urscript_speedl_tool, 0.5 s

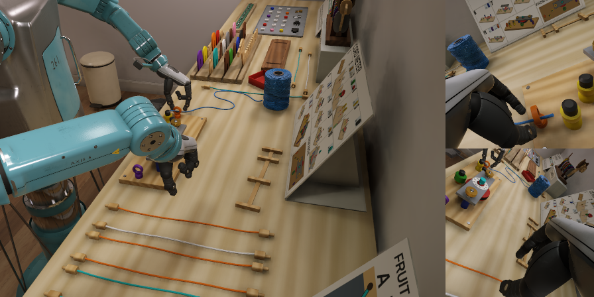R -89 491 562, 0 100 0, 47 0 89, 25, tips 15 19 124, 15 75 125, 7 43 74. L -148 600 1050, 0 96 -27, -100 0 1, 12, tips 15 -28 125, 15 -66 125, 6 -44 74. Base. Camera 643, -1 59 81, 100 1 0

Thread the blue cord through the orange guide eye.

speedl(in_tool([0.000, 0.000, 0.000, 0.00, 0.00, 0.00]), a=5) # right
rq_move(189) # right
set_thumb([0.000, 0.000, 0.000]) # right
set_index([0.000, 0.000, 0.000]) # right
set_middle([0.000, 0.000, 0.000]) # right
speedl(in_tool([-0.009, -0.008, 0.002, -0.07, 0.05, 0.20]), a=5) # left
rq_move(225) # left
set_thumb([0.000, -0.003, 0.000]) # left
set_index([0.000, 0.003, 0.000]) # left
set_middle([0.000, 0.000, 0.000]) # left
set_base([0.000, 0.000, 0.000])
